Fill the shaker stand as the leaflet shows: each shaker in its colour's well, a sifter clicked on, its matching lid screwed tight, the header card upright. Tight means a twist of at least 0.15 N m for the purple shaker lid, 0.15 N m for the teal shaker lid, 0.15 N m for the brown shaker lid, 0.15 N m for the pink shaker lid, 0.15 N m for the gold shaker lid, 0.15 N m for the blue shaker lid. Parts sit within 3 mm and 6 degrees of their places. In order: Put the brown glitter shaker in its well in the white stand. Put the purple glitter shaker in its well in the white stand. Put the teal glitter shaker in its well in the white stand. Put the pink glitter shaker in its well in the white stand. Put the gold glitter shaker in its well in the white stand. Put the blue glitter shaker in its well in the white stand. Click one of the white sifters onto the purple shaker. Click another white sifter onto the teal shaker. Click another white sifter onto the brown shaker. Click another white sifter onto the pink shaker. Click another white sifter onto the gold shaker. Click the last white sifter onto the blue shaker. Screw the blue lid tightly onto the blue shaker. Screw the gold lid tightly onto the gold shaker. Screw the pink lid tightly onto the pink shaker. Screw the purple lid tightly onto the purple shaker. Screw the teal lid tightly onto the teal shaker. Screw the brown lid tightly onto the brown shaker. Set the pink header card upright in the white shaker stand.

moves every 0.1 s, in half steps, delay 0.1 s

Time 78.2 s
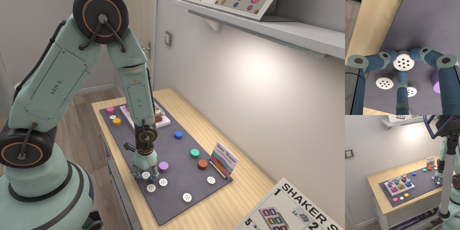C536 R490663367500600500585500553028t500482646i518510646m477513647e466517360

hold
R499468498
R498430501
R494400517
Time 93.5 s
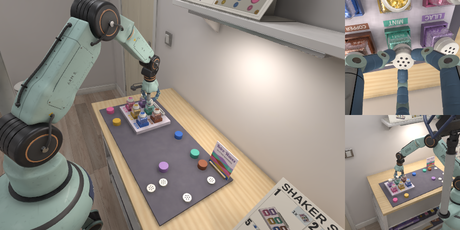C536 R484640472501598519504481598028t500480646i520512646m480512646e450527397

R500504506472500501500
R500508504477500501500
R499510503487500501500
R500510500494500500500
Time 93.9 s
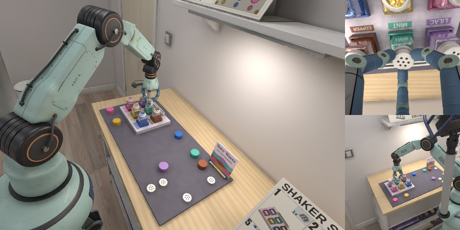C536 R483641473500600502503498600028t500480646i520512646m480512646e450533404

R500508500
hold
hold
R500500500
hold
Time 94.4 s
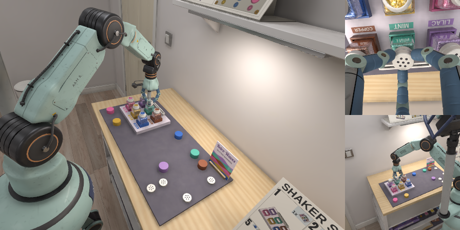C536 R484642473500600500503500600028t500480646i519512645m480512646e451535405

hold
hold
R500500500
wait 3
Rt500513494i483490491m519490490
R500502500t500507497i491495496m509495496
R498504501t500499500i500500501m500500501
Rt500498500i502501500m498501500
Rt500496500i503502500m497502500
Rt500491500i507504500m494504500
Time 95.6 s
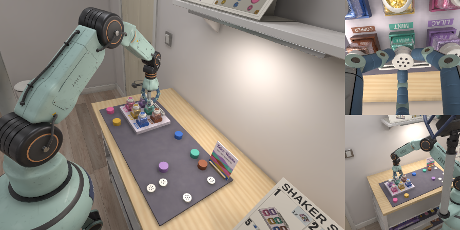C536 R483641473500600500503500600032t500478646i521512646m478513647e451535405

Rt500491500m493504500
Rm496502500
hold
R501484493
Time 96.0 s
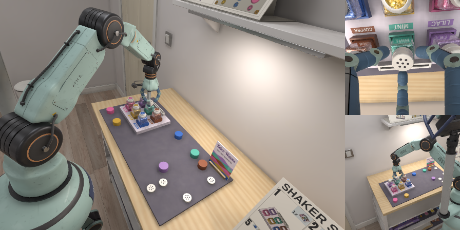C536 R483642473500600500503500600048t500468646i527516646m472516646e451535405

R503456481
R509452449
R517470409500502500500
R527494385
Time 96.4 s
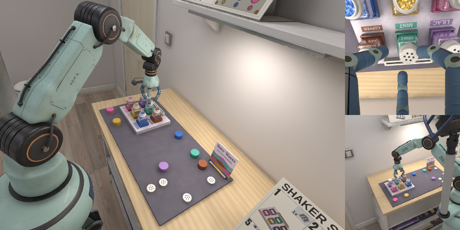C536 R484635468501600501503499600048t500468646i528516646m472516646e450529400

R532512377
R530522378498502501500t500500501
R528522378498504501500
R525522382
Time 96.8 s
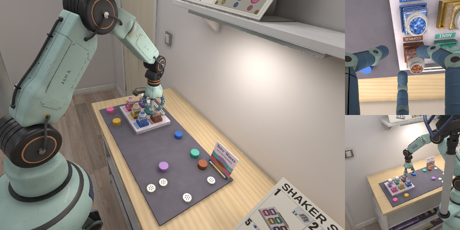C536 R491637442500600501505499600049t500468646i528516646m472516646e451519386

R522522385
R524522384497502499500
R528522383497504499500
R530522382498504501500
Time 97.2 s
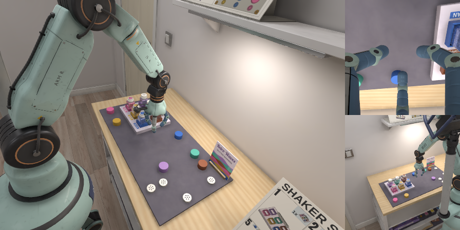C536 R496641416500600501506499600048t500468647i528516646m472516646e454515375

R527524385
R526522388497502499500
R526522384497504499500
R528522383
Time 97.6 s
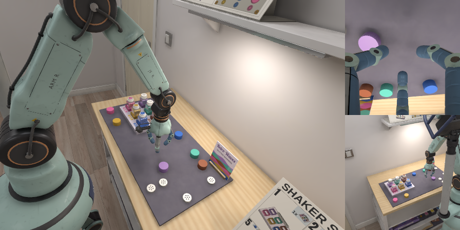C536 R502646391500600501508499600048t500468647i528516646m472516646e458513365

R529526385
R524528400
R520530423
R512522450
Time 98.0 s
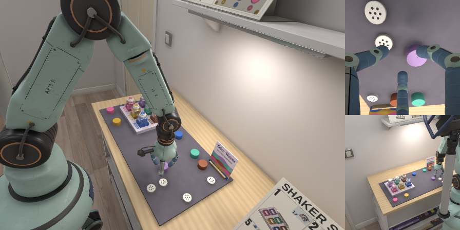C536 R508652367500600501510499600048t500468647i528516646m472516646e464515356

hold
R501502497500502500500
hold
hold
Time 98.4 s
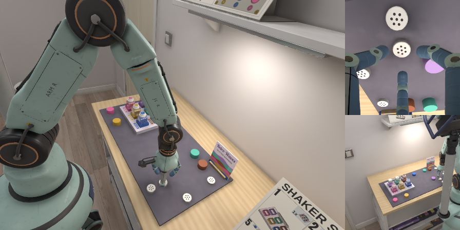C536 R509655360500600501510499599048t500468647i528516646m472516646e467516354

R500502500
R497516499
R497532497
R499538498
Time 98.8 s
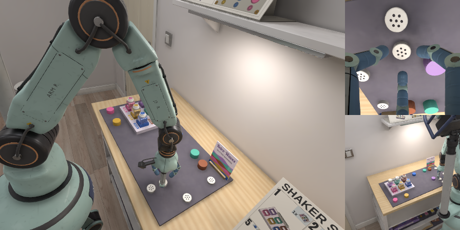C536 R509657360500600501511499599048t500468647i528516646m472516646e468517354

R500534500
R500520500499500498500
hold
hold
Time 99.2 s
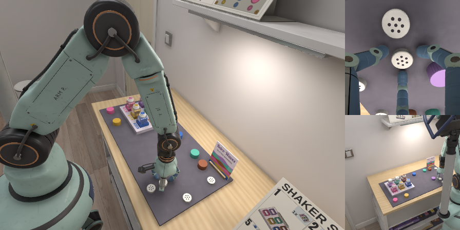C536 R509663360500600500511500599048t500468647i528516646m472516646e473521355

hold
Rt500506500i497498500m504498500
hold
Rt500506499i497498500m504498500
Rt500506499i497498500m504498500
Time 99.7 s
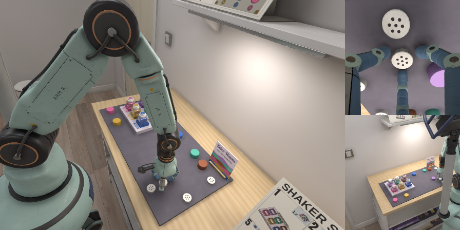C536 R509663360500600500511500599042t500472647i526515646m474515646e473521355

Rt500505500i497498500m504498500
Ri497498500m504498500
Rt500504500i497498500m504497500
Rt500502500i497498500m500499500
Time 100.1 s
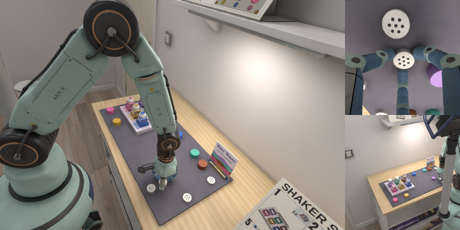C536 R509663360500600500511500599033t500478647i522513646m479513647e473521355

Rt500503498i496498498m504497498
Rt500509496i489493495m512493494
Rt500512495i486492494m515491493
hold
Rt500510496
hold
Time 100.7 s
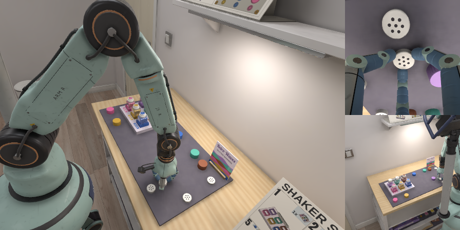C536 R509663360500600500511500599029t500480646i521512646m480512646e473521355

hold
R498472512
R496446528
R489446563
R485458595t500512495i485491493m516491493
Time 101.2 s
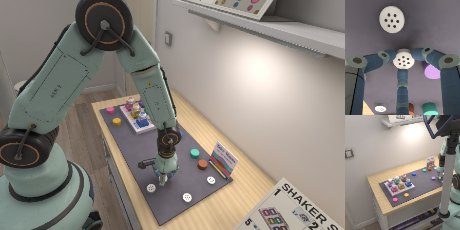C536 R509657363501600500511500599029t500480646i521512646m480512646e469517355

R484466610t500513494i483490491m517490491
R486470614t500515493i481489490m519489490
R484468614501500502500
R483466613
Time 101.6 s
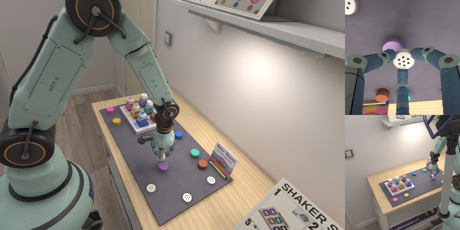C536 R505649385501600500511500599028t500480646i521512646m480512646e460514364

R484468614
R486472614
R485472612
R482472615
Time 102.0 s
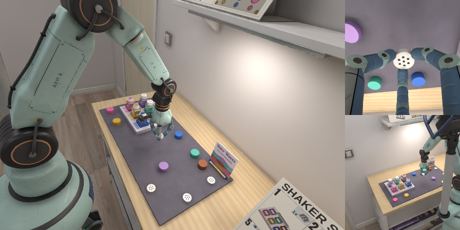C536 R501642409500600499511501599028t500480646i521512646m480512646e456515373

R480474616
R480474616
R483472617
R484476614
